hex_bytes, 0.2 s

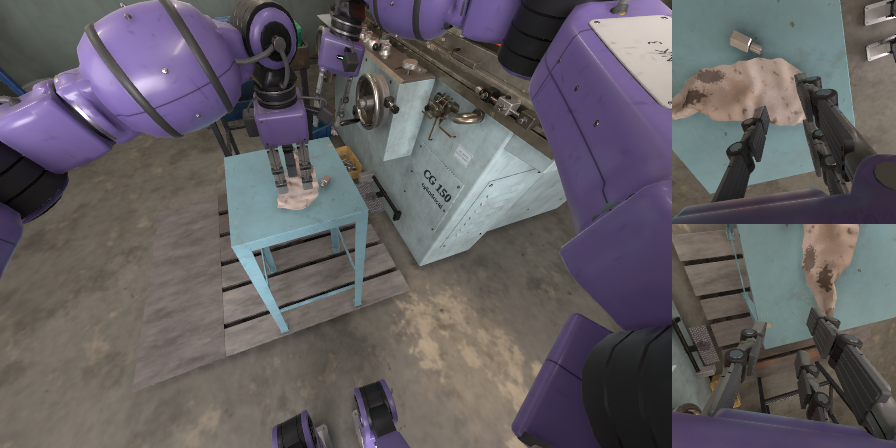R -21 307 569, -24 97 -8, -97 -23 3, 42. L -95 341 376, 0 100 0, 24 0 -97, 37. Camera 1200, 0 81 58, 100 0 0

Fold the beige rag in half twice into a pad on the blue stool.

800800800800800800AC48008008007FF7FF7F3B61
